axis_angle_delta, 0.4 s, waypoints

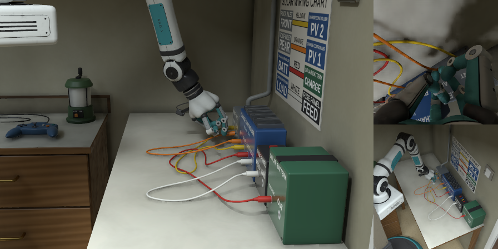R 686 69 47, 51 -24 -82, 75 -34 57, 16, tips 0 28 100, 26 -8 108, 14 4 148, -3 4 145, -25 -8 109. Base. Camera -26 -1052 456, 44 85 -28, 89 -46 0

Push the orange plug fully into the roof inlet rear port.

position: 0.3 -0.1 0.1; rotation: -0.23 -0.95 0.20 0.3; gripper: 1.8; thumb: 0.0 0.0 0.0; index: 0.0 0.0 0.0; middle: -0.6 0.0 -0.1; ring: -0.3 1.1 0.1; little: 0.1 0.0 0.0
